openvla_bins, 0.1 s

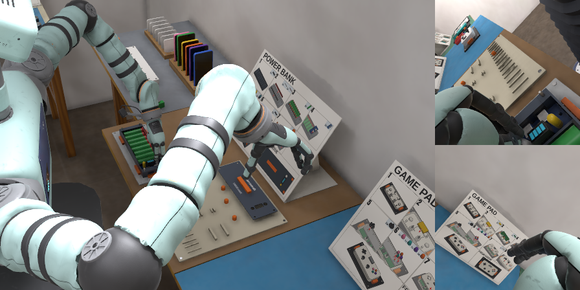R 97 42 861, -2 77 63, 97 -13 20, 81, tips 13 -10 103, 18 89 104, 3 89 105. L -186 34 1569, -2 77 63, -49 -56 67, 0, tips 13 -38 103, 20 -44 105, 5 -43 105. Base. Camera 1064, 2 -77 -63

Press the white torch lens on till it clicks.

128 128 128 128 128 128 255 128 128 128 128 128 128 128 128 128 130 125 124 128 128 128 0 128 128 128 128 128 128 128 128 128 128 128 128
